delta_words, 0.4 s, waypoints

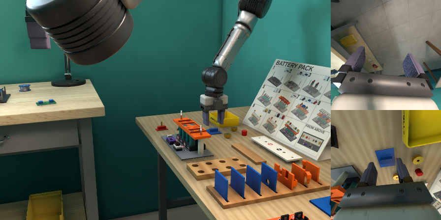R 181 393 1262, 0 100 0, 96 0 27, 49. L -229 45 714, 0 100 0, -23 0 -97, 94. Base. Camera 439, 0 26 96, 100 1 0

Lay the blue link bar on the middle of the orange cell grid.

R down 26 away 1 close 26 L right 0
